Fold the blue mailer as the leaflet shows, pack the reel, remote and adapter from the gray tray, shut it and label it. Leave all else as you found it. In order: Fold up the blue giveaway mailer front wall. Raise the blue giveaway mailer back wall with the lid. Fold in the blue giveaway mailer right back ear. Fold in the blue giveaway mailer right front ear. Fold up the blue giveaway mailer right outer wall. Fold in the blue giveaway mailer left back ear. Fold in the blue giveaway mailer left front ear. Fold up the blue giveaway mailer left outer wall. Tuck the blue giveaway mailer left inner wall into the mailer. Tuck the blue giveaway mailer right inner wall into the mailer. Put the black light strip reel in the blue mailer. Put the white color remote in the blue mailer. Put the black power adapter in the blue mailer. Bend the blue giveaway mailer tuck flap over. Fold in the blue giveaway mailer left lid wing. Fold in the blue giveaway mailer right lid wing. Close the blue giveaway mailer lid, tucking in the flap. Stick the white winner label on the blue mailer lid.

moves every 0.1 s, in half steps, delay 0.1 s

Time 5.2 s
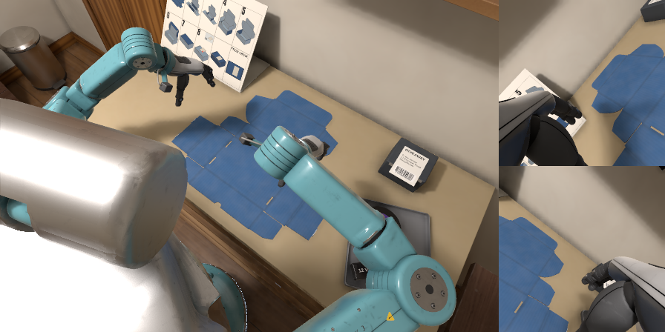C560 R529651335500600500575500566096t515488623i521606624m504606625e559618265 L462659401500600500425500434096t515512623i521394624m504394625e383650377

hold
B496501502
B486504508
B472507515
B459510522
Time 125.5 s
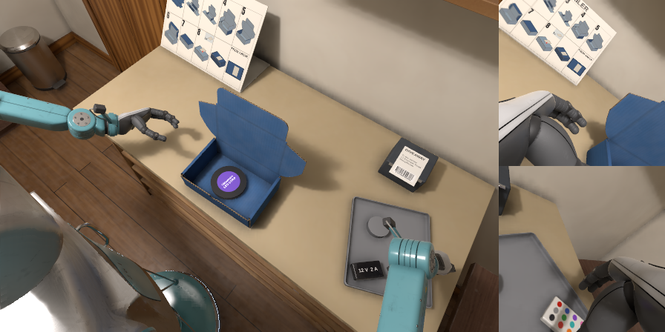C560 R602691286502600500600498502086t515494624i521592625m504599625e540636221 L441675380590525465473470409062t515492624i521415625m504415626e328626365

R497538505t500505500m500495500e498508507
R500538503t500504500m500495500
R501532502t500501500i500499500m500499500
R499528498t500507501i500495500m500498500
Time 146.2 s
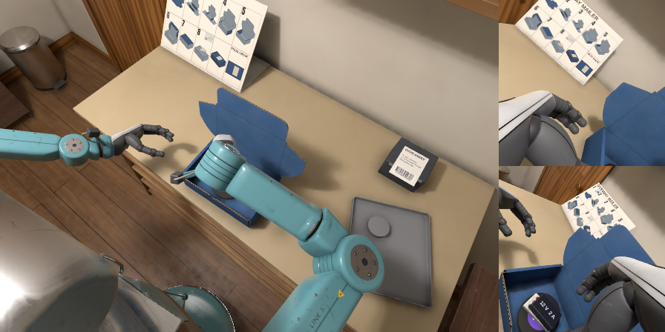C560 R485657339500600500504500600054t515512624i521581625m504581625e542633276 L440675367595525479487470405062t515492624i521415625m504415626e330626335

R530402508518534499500t500492500i500509500m500509500 L541522504500504500500
R543388519521542500500t500491500i500509500m500509500 L551526505500504500500
R551402533521544500500e501430511 L551526508500502500500
R561420555521542500500e501428506 L552528507500504500500
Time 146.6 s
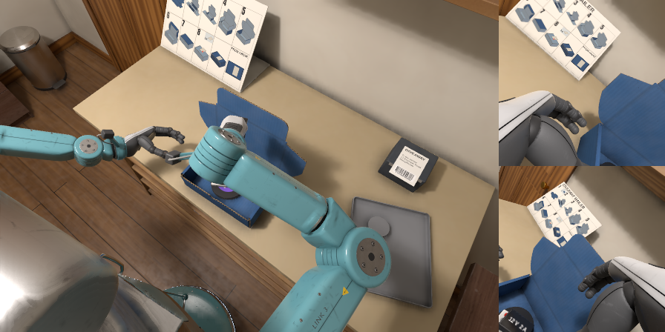C560 R493636343502599514532486594071t515504624i521590625m504590625e542621278 L450680368594525477485470406062t515492624i521415625m504415626e339631341

R568438574521540500500e493448508 L550526506
R563460591518534499500e480472518 L532516503500502500500
R551478593513524499500 L510506501
R530490561508514498500
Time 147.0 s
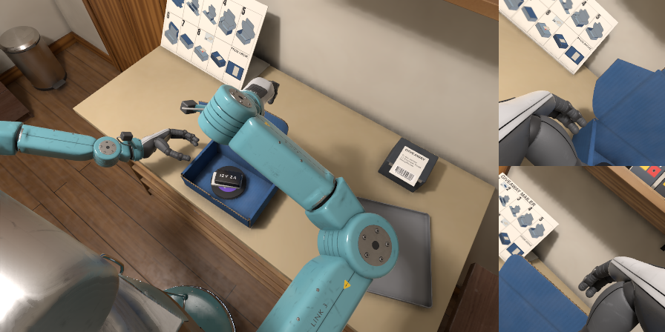C560 R506626361506597524554476581073t515503624i521590625m504591625e539613282 L457684369594524475483470406062t515492624i521415625m504415626e345634345

hold
hold
R500502500
hold
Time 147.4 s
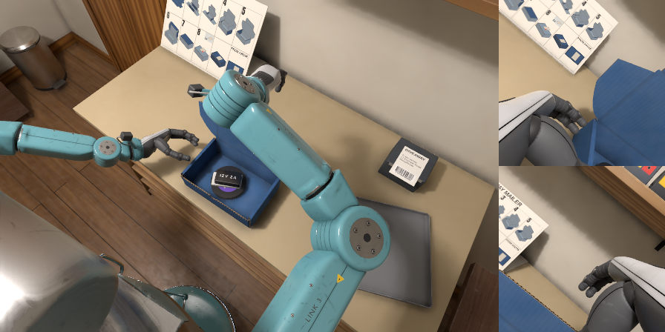C560 R508626364508596526556474579073t515503624i521590625m504591625e538613283 L457684369594524475483470406062t515492624i521415625m504415626e345634345

hold
R498502501
L498500501
hold
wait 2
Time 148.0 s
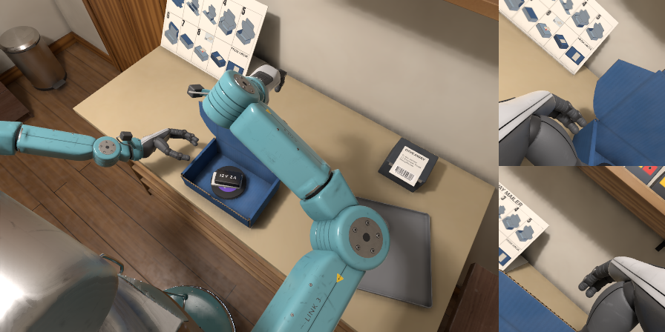C560 R507626364508596526555474579073t515503624i521590625m504591625e538613283 L456684369594524475483470406062t515492624i521415625m504415626e345634345

R500514500t500505500i500495500m500495500 L505510497
R498528501 L511518491
R498534501t500505500i500495500m500495500 L514522492
R498534501t500504500i500495500m500495500 L510522494
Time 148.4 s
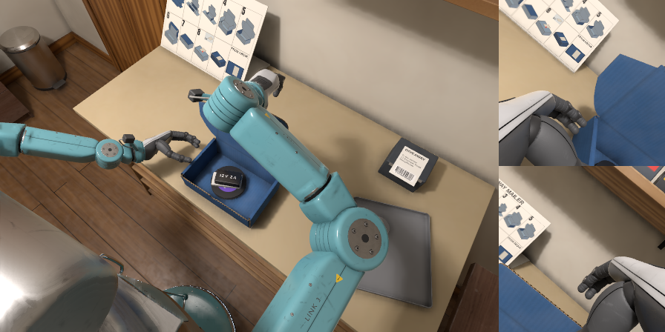C560 R507631364508596526555474579064t515507624i521586625m504586625e538616282 L458687368594524475483470406062t515492624i521415625m504415626e347637345

R498534501t500504500i500495500m500495500 L505522497
R498530501t500504500i500495500m500495500 L502524499
R498520501t500504500i500495500m500495500 L500526500
Rt500504500i500495500m500495500 L499528498
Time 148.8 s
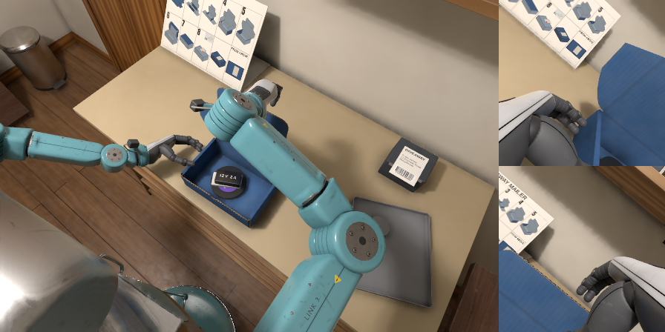C560 R507637364508596526555474579053t515512624i521579625m504580625e538620282 L459691368594524475483470406064t520494625i521415625m504415626e348640344

Rt500504500i500495500m500495500 L499522498t494498500
R501500502t500504500i500495500m500495500 Lt490496500
Rt500504500i500495500m500495500 Lt488495500
Rt500504500i500495500m500495500 Lt487494500
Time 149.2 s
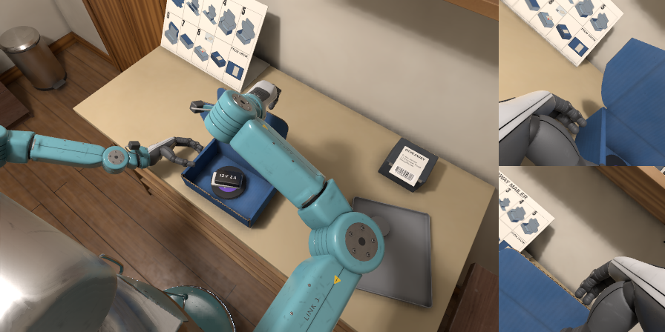C560 R507637364508596526555474579042t515516624i521573625m504573625e538620282 L459692368594524475483469406066t525496624i521415625m504415626e348642344

Rt500504500i500495500m500495500 Lt486493500
Rt500505500i500495500m500495500 Lt484492500
Rt500505500i500495500m500495500 Lt483491499
Rt500505500i500495500m500495500 Lt481491499
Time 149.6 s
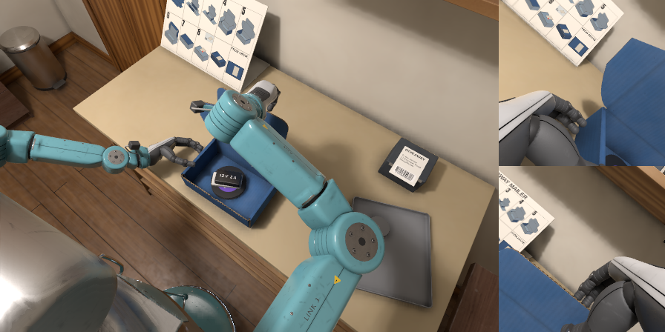C560 R507637364508596526555474579030t515522624i521567625m504567625e538620282 L459692368594523475483469407066t524495624i521415625m504415626e348641344

Rt500505500i500495500m500495500 Lt480490499
R501502502502500499500t500505500i500495500m500495500 Lt478489498
R499502498512500493500t500505500i500495500m500495500 Lt477489498
R494504494522500485500t500505500i500495500m500495500e512506489 Lt476488498
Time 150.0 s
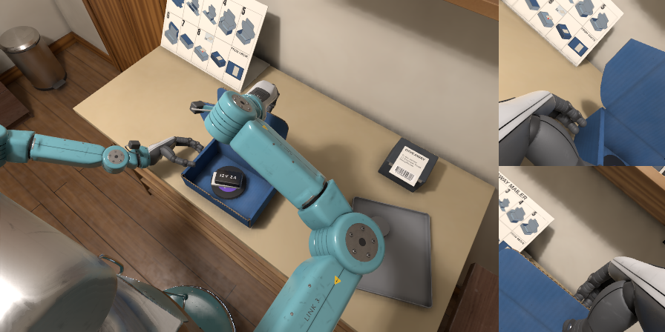C560 R507637364510595529555470578018t515527625i521561625m504561625e539620281 L459692368594523475483469407065t521494624i521415625m504415626e348641344

R492506491526500481500t500505500i500495500m500495500 Lt476488497
R490506487528500480500t500505500i500494500m500495500 Lt476487497
R488508484528500480500t500505500i500494500m500495500 Lt476487497
R487508485528500480500t500505500i500494500m500495500 Lt476487496
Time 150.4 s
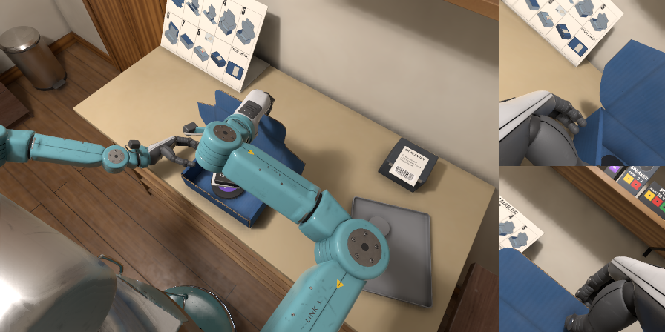C560 R505637362523585548549447570006t515533625i521555626m504554626e541623279 L459691368594523475483468407064t519494624i521415625m504415626e348641344

R487512485526500481500t500505500i500499500m500496500 Lt476487496
R487516485526500481500t500506498i500493497m500498499 Lt476486496
R488522486526500481500t502517494i499483493m500496497e497518499 Lt475487496
R490530487526500481500t503529487i498477489m501493495e496520500 Lt475487496
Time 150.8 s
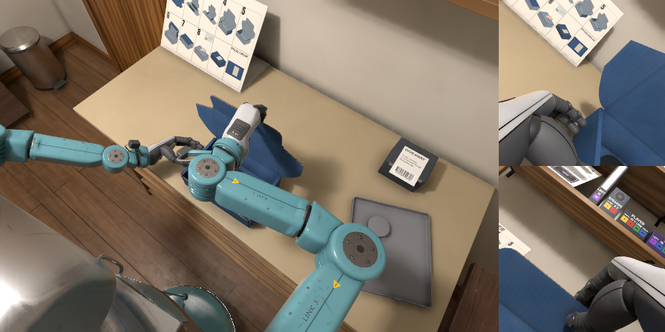C560 R503638358534569564540428556004t515534625i522554627m504550624e541627278 L460691367594523475483468407063t518493624i521415625m504415626e348641344

R492538491526500481500t504532485i497477488m501493495e494526501
R495540496525502479500i497482490e492526502 Lt475486496
R496540498527502478500t503526488m500491496
R500544500525500479500t503524489i498480490m500489495
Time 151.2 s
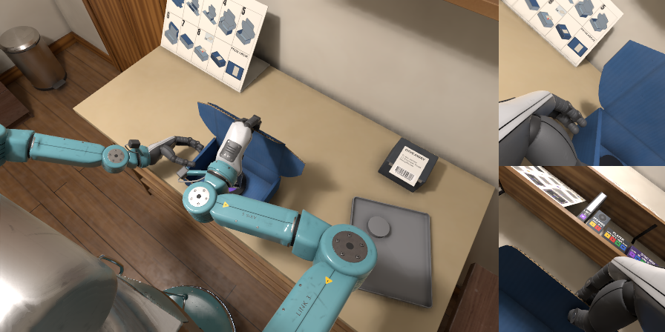C560 R501642356543549576529413540000t516540623i523552625m505552624e539632279 L460691367594523475483468407063t517492624i521415625m504415626e348641345

R499548503526500481500e488546495
R500548504526500481500e483556491
R503546505525502479500e483560487
R505546509525502479500e481558488
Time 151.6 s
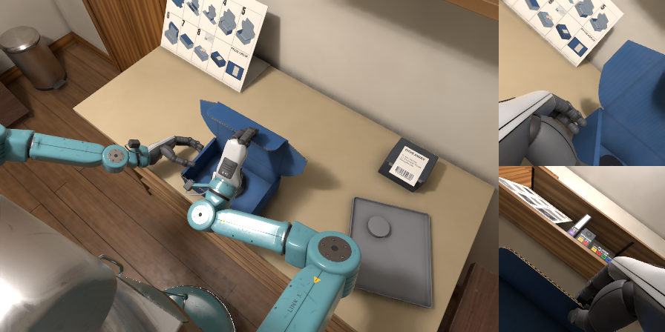C560 R501649356548525584515403521000t515539623i520551625m505551624e536642277 L460691367594523475483468407063t517492624i521415625m504415626e348641345

R509546511526500481500e479556487
R511544515524500482500e479550487 Lt476487496
R509532511514500488500e484532493
Rt504526488i499482491 Lt477487496
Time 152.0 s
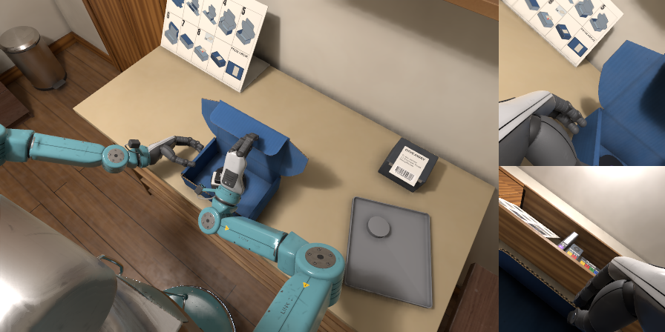C560 R502654357550504587503400503000t515538624i520550625m505551624e532651275 L460691367594523475483468407063t517492624i521415625m504415626e348641345

hold
hold
Re499514489
Re496536472 Lt478487496
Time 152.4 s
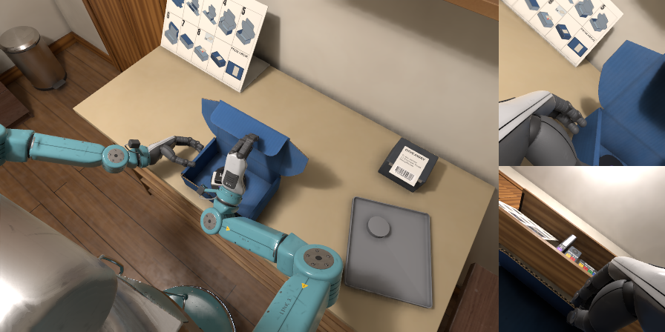C560 R502655357549503587502400503000t516538624i522550625m505551624e532652274 L460691367594523475483468407063t517492624i521415625m504415626e348641345

Re492552461
Ri497483491e488558459
Re481558458
Re476556458
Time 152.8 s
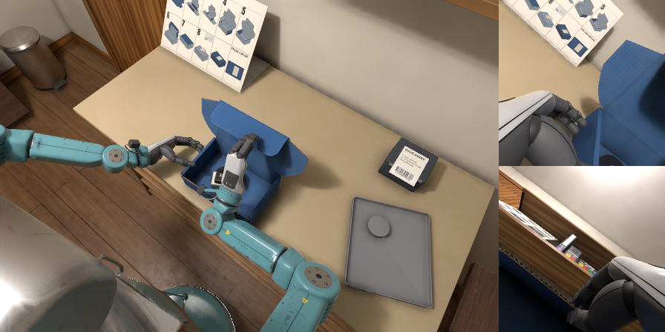C560 R502655357550504587503400503000t516538624i522550625m505551624e530663266 L460691367594523475483468407062t517492624i521415625m504415626e348641345

Re470552460
Re466552460
Re467544466 Lt479487497
hold
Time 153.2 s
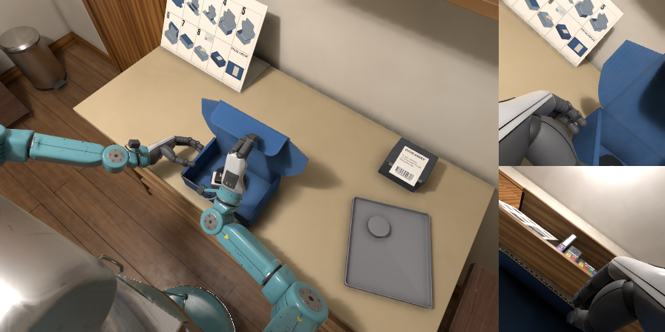C560 R502654357550504587502400503000t516538624i522550625m505551624e524673258 L460691367594523475483468407062t517492624i521415625m504415626e348641345

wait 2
R502510508 L496522500t479488497
R500510512t504527487i497484492m499489494 L493522504 B499500498
R497510518497498502500 L488522507504498502500 B497501494
R493510525497496502500 L482522513504496502500 B495501490
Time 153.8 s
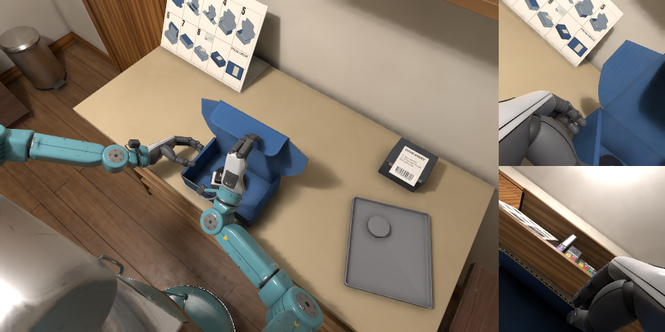C560 R502654357550503587502400503000t515537624i523550625m502552624e523674257 L460691368594523474482468407063t517493625i521415625m504415626e348641345

R488512530496496500500 L477522516505494501500t480487497 B494501487
R485512537497494502500 L475522520505494501500 B492500484
R481512542497492502500 L471522522504492502500t480487496 B491501482
R480510543497492502500 L470522524505492504500 B490501480
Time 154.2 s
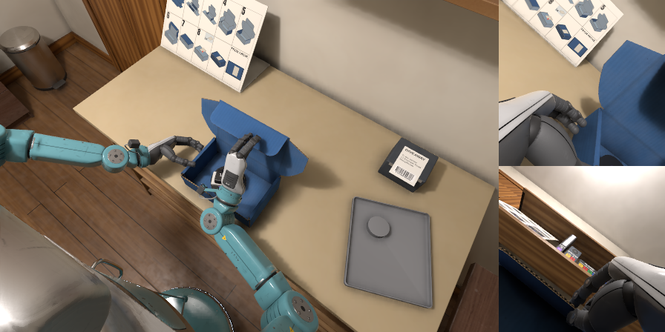C560 R502654357550503587502400502000t516537624i523549625m501552624e519673255 L459691367594523475482468407062t518492625i521415625m504415626e349640344

R479510545494492502500 L469522525504492502500 B490501479
R481512544495492503500 L469522526504492502500t480488497 B490501479
R484512543497492502500 L470522523505492504500 B491501481
R486512539497494502500 L474520521505492504500 B492501482
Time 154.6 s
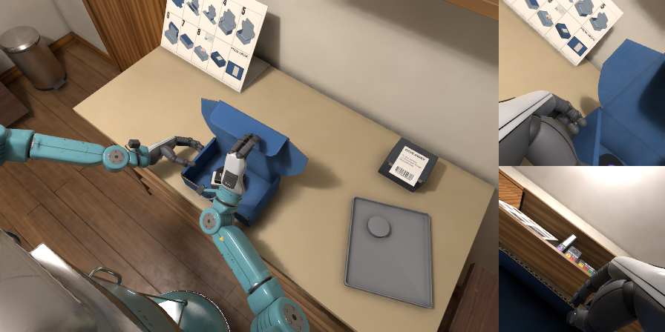C560 R502654357550503586502400502000t516537624i523549625m501552624e513671252 L460691367594523474482468407062t518492624i521415625m504415626e350639344

R488512534497494502500 L477522519504494502500t480489497 B493500485
R492512529494496502500i496484492m504488493 L481522515504496502500 B494500488
R497512522494496502500 L485522509504496502500 B496500492
R501510514 Lt480489498 B498501495
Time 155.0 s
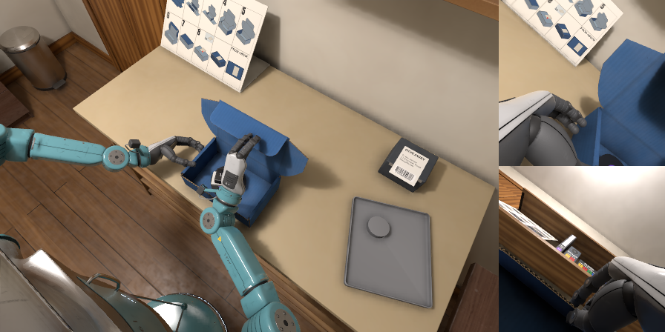C560 R502654357550504586502400503000t516538624i522550625m503552624e510669250 L460691367594523474482468407062t517492624i521415625m504415626e350639344

R505512509497500503500
hold
hold
hold
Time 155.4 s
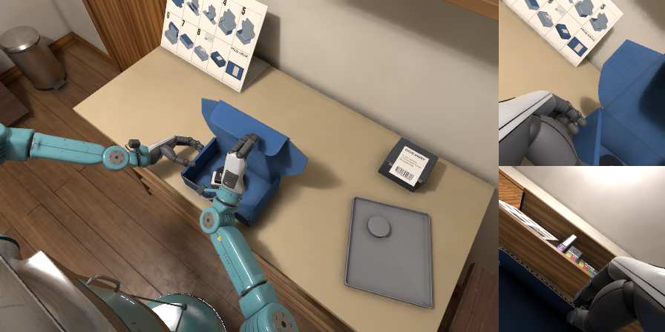C560 R502654357550504587502400503000t516538624i520550625m503552624e509669250 L460691368594523475482468407063t517493625i521415625m504415626e350639344

R497498503494500505500t501514495i500491497m501494497 L497512503501500502500t493492499i500506500m500506500
R493494501488500510500t501500500i500499500m500499500 L494520502504500502500t496489500i500511500m500511500
R493488501483500511500t500499500i500501500m500501500 L494522499t497488500i500512500m500512500
R494484499485500510500t501499500i499502500m500502500 L496518501i500505500m500506500
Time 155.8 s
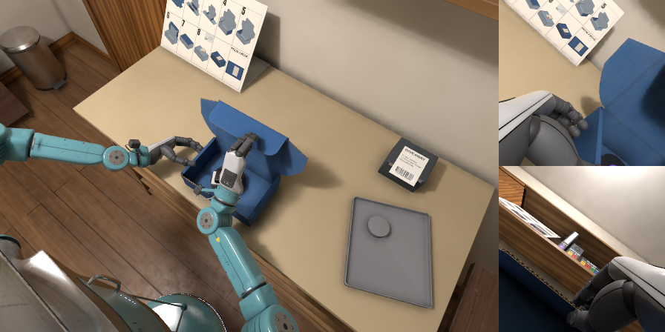C560 R500653356550511586507401509001t515536624i521551625m503552625e510670248 L459692367594523475482469407053t524492625i521425625m504425626e350639343

R497482500486500508500t501499499i500502499m500503499 Lt491489500i500503500m500503500
R500480500486500508500t500497500i500502500m500503500
R501480502488500510500t500492500i500512499m500510500
R499480498489500509500t500487501i500519499m500515501 L498512501
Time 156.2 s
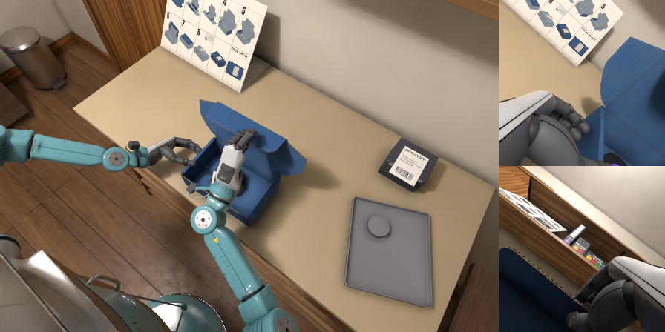C560 R500648356548523585513403519010t516533624i520557625m503558624e510671248 L459692368594523475482469407050t525492625i521428625m504427626e350639343

R491478489491500505500t500488501i500521499m500514501 Lt490495500
R484476477493500503500t500493500i501510500 L498510501t491493499i499505499m500503499
R481476469494500505500i501501501m501504500 L498500501t492482498i499512497m501507498
R485478466493500508500 L498488501t493469495i499518495m501510497
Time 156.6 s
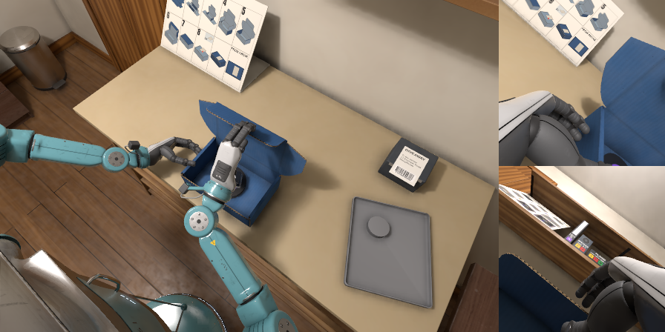C560 R497643351547530583517404524036t516522624i521574625m504572625e510672246 L459692367594523474482469407044t524491625i521433624m504431625e349639343

R519486451492490525500e527508463 L498478504t494466493i500515495
R558496438488480546500e557506434 L494474505t496472493i500508498
R575500434490474554500e573496418 L474474516503502500500t493507502i501483504m499491502
R572502442491474553500e571486419 L454474532502504499500t494518505i501481505
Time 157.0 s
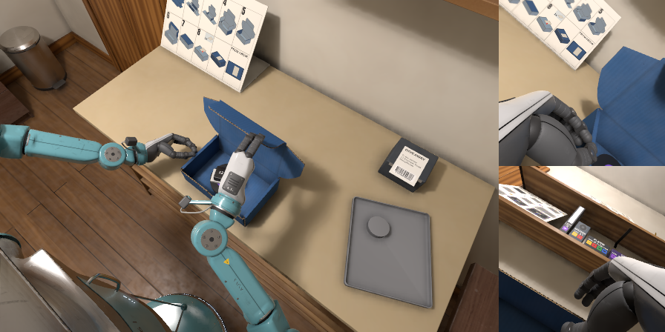C560 R505642339526546585538414535036t516522624i521572625m504572625e520673234 L457687369594524475482470406008t517462620i521442622m505436623e347635343

R550504460494480541500e552486437 L457480532502506499500t497517504
R530506476496488527500e532490456 L472486523502506499500t500506501
R523508484497492518500e520492468 L485488520503506497500e488502492
R521508485498492517500e520492468 L487488518502504499500e494490499
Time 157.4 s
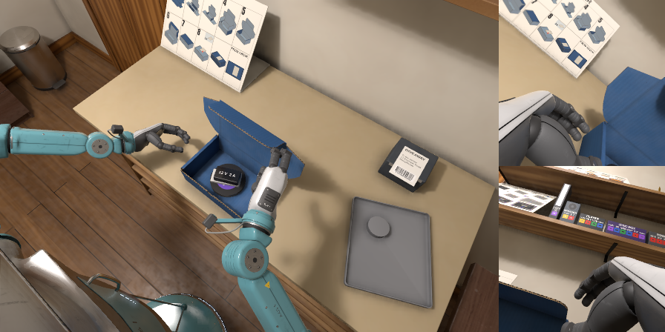C560 R512643333505553585552426543036t516522624i521572625m504572625e529670224 L450683375593523471478472407036t515479624i521428625m504428625e341634340

R521510485498492517500 L488488517500504497500e499480506
R521508485498490517500 L485488517500504497500e502476509
R526510484498488520500 L486484521502508496500e507474512
R538514480496486527500 L487478531505514496500
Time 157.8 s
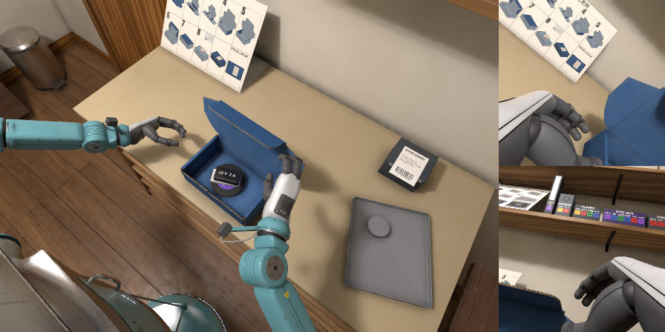C560 R517645329492554584558434548036t516522624i521572625m504572625e533667216 L447680379592522468474473407036t515479624i521428625m504428625e341629341

R547518475494484533500 L487472538505520496500
R552524476491480540500 L490468542503522495500
R559532478489476547500 L498464548505526493500
R560534482488476548500 L507464551507528492500
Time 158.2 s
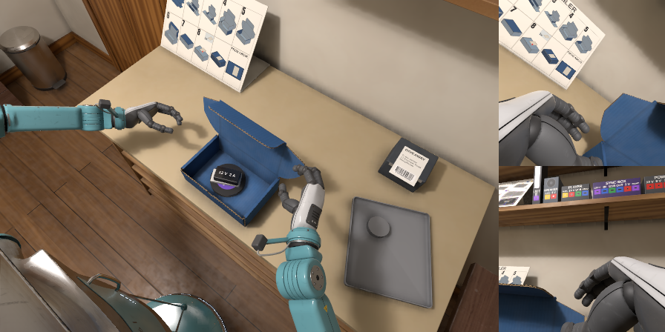C560 R526650324464552577566456561036t516522624i521572625m504572625e542658204 L444673387587520454458478412036t515479624i521428625m504428625e347624346

R551532490488480543500 L521472542505524493500
R537526498490484536500 L531478532503518495500
R528524500491484533500 L534482526503516495500
R521522504493486526500 L530486522505512496500
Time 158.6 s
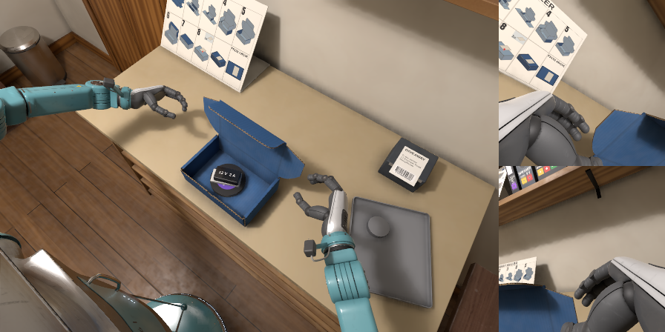C560 R534656323440544567566480572036t516522624i521572625m504572625e550643201 L450668394579518442444483419036t515479624i522428625m504428625e359625352

R520516509495492519500 L526492513503506497500
R517514515495496517500e510470522 L522494508502504499500
R513510516495496517500e501500520 L519494508
R510510515495492517500e494522521 L522494508502504499500
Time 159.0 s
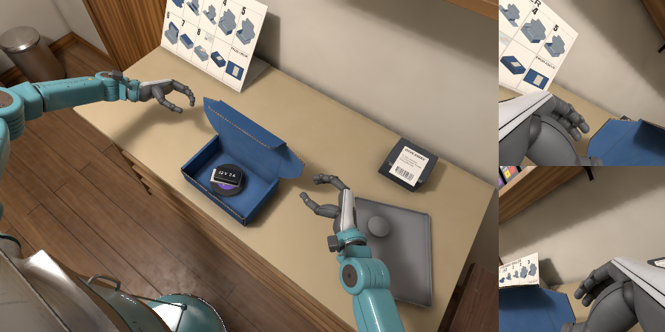C560 R537658325432538563565490576036t516522624i521572625m504572625e552636205 L454666397577518439441485421036t515479624i521428625m504428625e366625354

R508512514497492515500 L522496508
R507512515497492515500 L522496508500504497500
R507516528495490519500 L516496507
R511524555494488528500 L508498504500502500500
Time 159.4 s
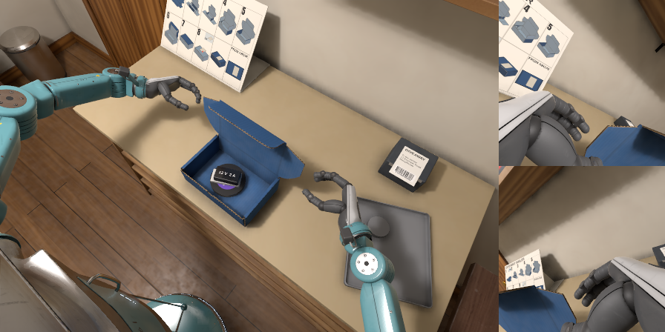C560 R539661329424531557560501580036t516522624i521572625m504572625e550643211 L459665398576517437438486423036t515479624i521428625m504428625e372627355

R513532577494484533500
R509526565495486529500
R502514532 L500500500
hold
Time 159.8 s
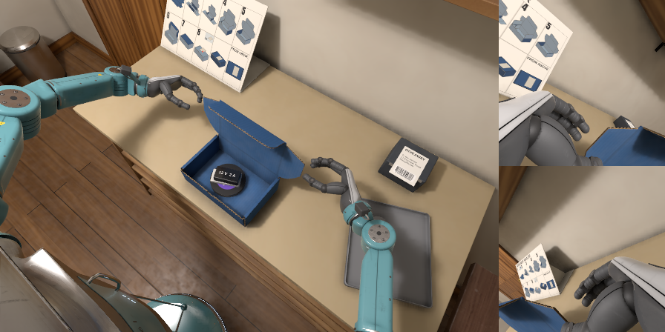C560 R540665341414517549551514585036t516522624i521572625m504572625e543649229 L459665398575518437438486423036t515479624i521428625m504428625e373627355

hold
hold
hold
hold
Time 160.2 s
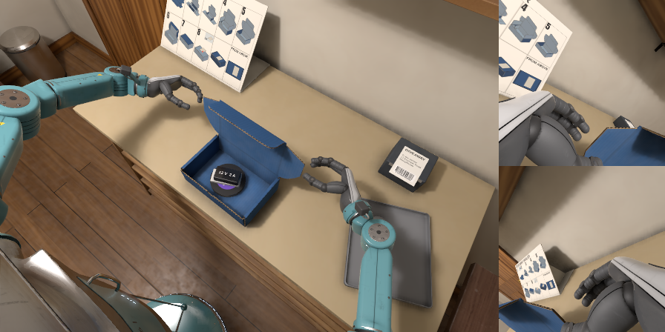C560 R540665341415517549552514585036t516522624i521572625m504572625e543649229 L459665398575518437438486423036t515479624i521428625m504428625e372627355

R502500499
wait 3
R499500493500504500500 L508500507500504500500
R496500485500508500500 L517502512500508500500
R495500481500510500500 L521502514500510500500
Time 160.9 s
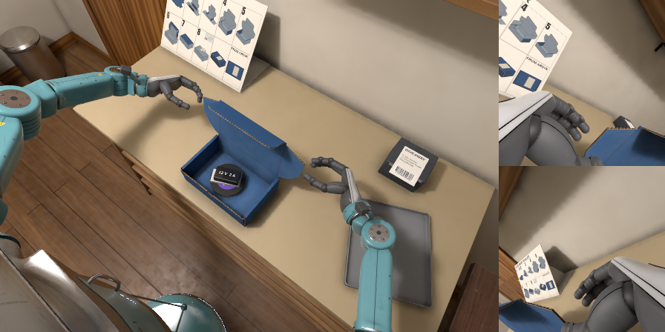C560 R540665340416518551553514584036t516522624i521572625m504572625e544649226 L460665399574517435437486424036t515479624i521428625m504428625e377628355

R495500484500510500500 L519500511500510500500
R495498491
R497500497 L504500502
hold
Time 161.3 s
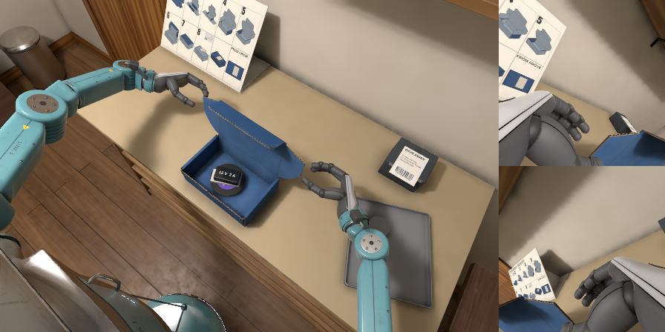C560 R539665337419518555558514581036t516522624i521572625m504572625e545649221 L463665401570518431433486427036t515479624i521428625m504428625e385631355

hold
hold
hold
Re496508498
Re490520500
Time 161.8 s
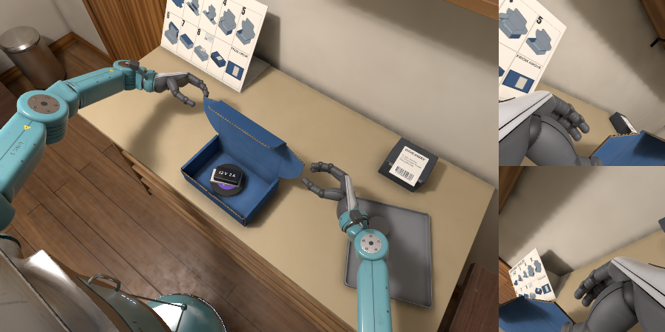C560 R539665337419518555558514581036t516522624i521572625m504572625e545650221 L463665401571518431433486427036t515479624i522428625m504428625e385631355

Re484526503
Re480528504
Re478530505
R495500504t500503500i500496500m500496500e479528506 L505500496t500494500i500503500m500503501
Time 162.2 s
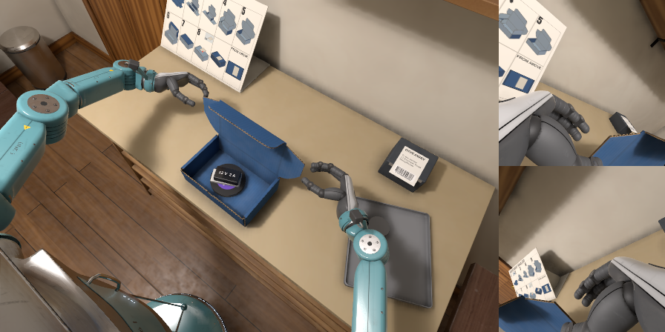C560 R539665337419518555558514581036t516522624i521572625m504572625e541656222 L463665401571518431433486427036t515479624i521428625m504428625e386631355

R484500513t500504500i500495500m500495500e486518511 L516500487t500493500i500504500m500504501
R474500521i500495500m500495500 L526498479t500494500i500504500m500505500
R468498524t499503500i500495500m500495500 L531500475t500495500i500504500m500506500
R472498520t499503500i500495500m500495500 L528500477t500495500i500504500m500506500
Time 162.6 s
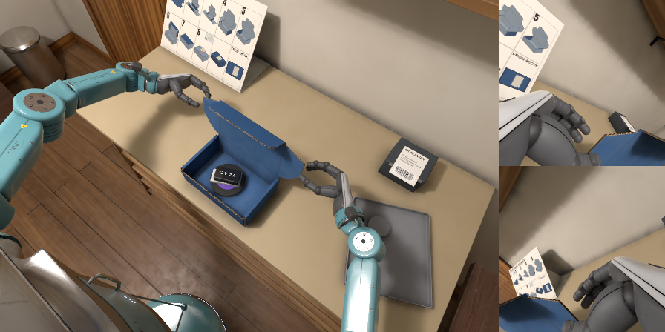C560 R535665340418518555557514581027t516525624i521567625m504567625e539658225 L467665398571517431433486427025t515472625i521432625m504433625e383629356

R483500511i500495500m500495500 L516500487i500504500m500505500
Rt500503500i500495500m500495500 Lt500495500i500505500m500506500
Rt500503500i500495500m500495500 L500500500t500496500i500505500m500506500
Rt500503500i500495500m500495500 Lt500495500i500505500m500506500
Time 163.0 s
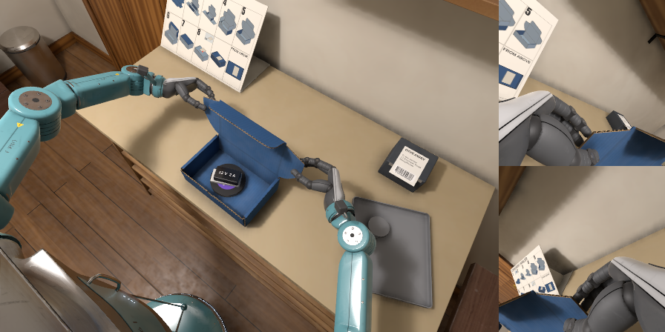C560 R532665342418518555558514581017t515528624i521561626m504561625e538658226 L470665395571518431433486427013t515467625i521437625m504440626e383628356

Rt500504500i500494500m500495500 Lt500495500i500505500m500506500
Rt500504500i500494500m500495500 Lt500495500i500505500m500506500
Rt500504501i500494500m500495500 Li500505500m500505500
R500502500498506501500t500504501i500495500m500495500 L499500498500496500500t500500499i500505500m500501499
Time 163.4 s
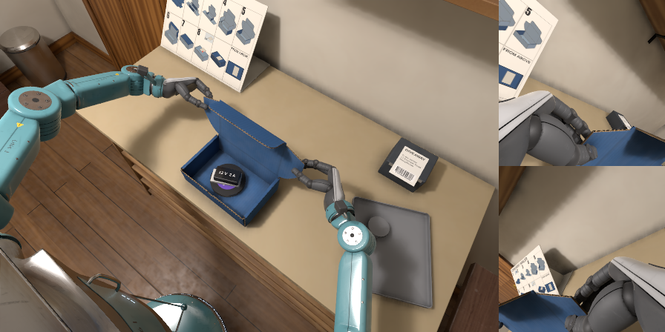C560 R532665342419518555558514581007t515533624i522554626m504555626e538658226 L469665395571518431433486427003t515462625i521443625m504446626e383628356

R493502495497518500500t500505500 L495502491500484500500i500505500
R484504490497528497500t500507499 L491502482501474502500t500491498i499503499m501504498
R482500487499528498500t500504499i499497499e528468462 L490500478501474502500t501484496i499506497m501507498
R476500489501520502500t500510497i499492497m500496498e510492474 L494502479501476502500t502479493i499509495m501509497
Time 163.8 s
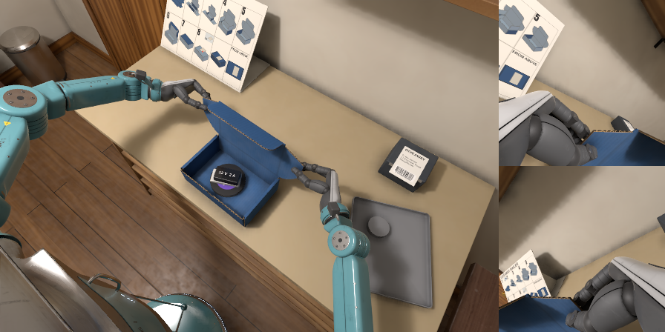C560 R531665341428520566569514571000t515537625i522551626m504552626e543654219 L468665394579518441443486419000t515462625i521448625m504446626e370626355

R474500493501518502500t501516494i498488495m500493496e479538484 L496504480500476500500
R472500491500526500500t502519492i498487494m500492495e444580488 L496502475500474500500m500510495
R472500491500532500500t503518493 L495502468500472500500
R475500494500528500500m501493497 L499502467499476498500
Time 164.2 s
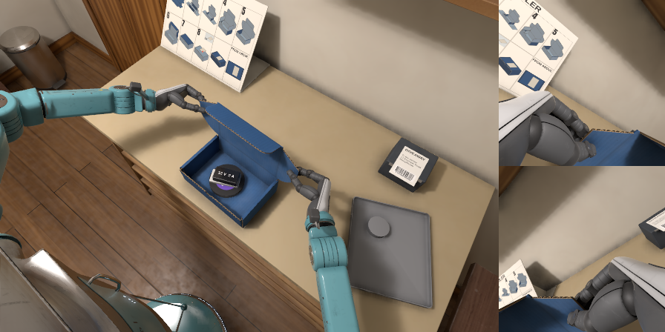C560 R528665339440519578580513558000t514538624i518550625m503552625e534667215 L467665391589519458460487409000t515460624i521448625m504446626e358629350

R478502498501522502500i502487495 L503502472497482500500
R479502499500518503500 L509502472497486500500
R479502499498516501500 L506504475500486500500
R476502499498518501500 L506504469500486500500e488590456
